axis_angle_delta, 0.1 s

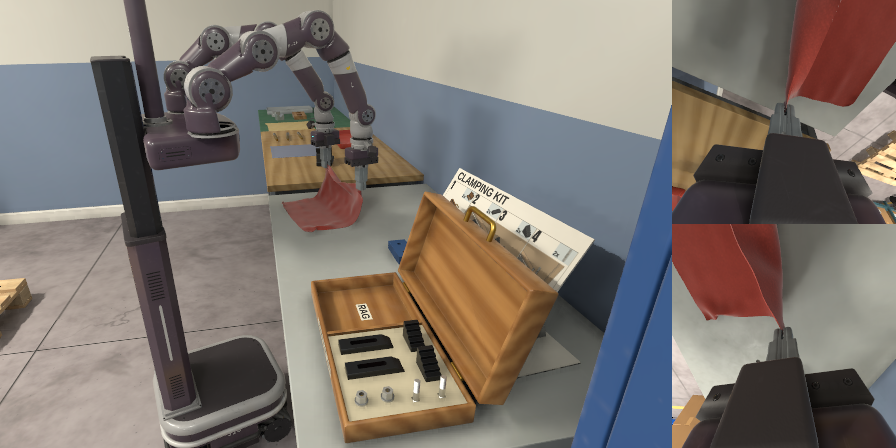R 496 -212 129, -1 0 -100, 100 0 -1, 1. L 501 53 134, 1 -1 -100, -100 0 -1, 2. Base. Camera -162 -1335 572, 41 82 -40, 89 -46 -1

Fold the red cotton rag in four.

right position: -1.9 0.2 -0.9; gripper: 0.0
left position: -1.4 0.3 -1.3; rotation: -0.21 -0.58 0.79 0.1; gripper: 0.0
base: 0.0 0.0 0.0
